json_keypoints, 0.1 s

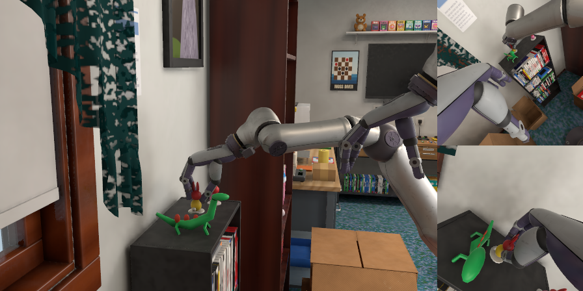R 670 -323 78, 25 -4 -97, 95 -17 25, 15, tips 17 34 137, 24 67 138, 6 62 138, -13 60 134. L 319 -34 214, 0 0 -100, -88 48 0, 106, tips 17 12 136, 28 -115 137, 6 -116 138, -18 -116 134. Camera 663 749 404, -5 -98 -18, -100 5 0
{"right": {"points": [640.2, -318.4, 193.8, 654.0, -320.1, 73.3, 686.9, -325.9, 82.1], "thumb": [17.0, 33.7, 136.7], "index": [23.9, 67.3, 137.7], "middle": [5.5, 62.3, 138.1], "ring": [-12.5, 59.7, 133.9]}, "left": {"points": [319.1, -33.8, 334.2, 263.9, -3.9, 214.2, 374.4, -63.7, 214.2], "thumb": [16.5, 12.1, 135.8], "index": [28.4, -114.9, 137.3], "middle": [5.5, -115.6, 137.8], "ring": [-17.6, -116.1, 133.8]}}

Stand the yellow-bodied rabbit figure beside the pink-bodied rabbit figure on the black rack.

{"right": {"points": [637.3, -325.9, 192.8, 658.0, -328.8, 74.2, 677.1, -332.2, 79.3], "thumb": [17.1, 39.4, 135.4], "index": [23.9, 64.3, 136.7], "middle": [5.5, 59.9, 137.1], "ring": [-12.6, 59.7, 133.4]}, "left": {"points": [319.1, -33.7, 334.2, 263.9, -3.9, 214.2, 374.4, -63.6, 214.2]}}
